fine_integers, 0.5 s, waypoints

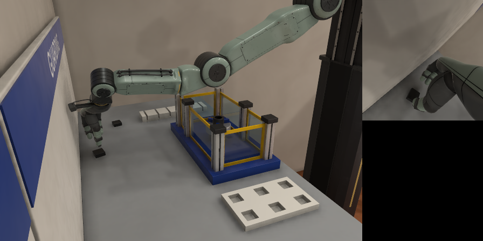R 846 -86 71, 0 -1 -100, 35 -94 1, 53, tips 20 20 149, 27 92 150, 5 92 150, -16 93 145. Base. Camera 742 873 532, -20 -89 -41, -97 23 -4
84555,-8623,7146,30808,5610,27,5289,1956,1995,14865,2728,9192,15021,531,9196,14982,-1601,9258,14538,0,0,0

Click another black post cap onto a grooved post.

84319,-8567,3478,30833,5474,24,5285,1955,2014,14864,2723,9184,14990,534,9241,15032,-1599,9197,14535,10,0,3
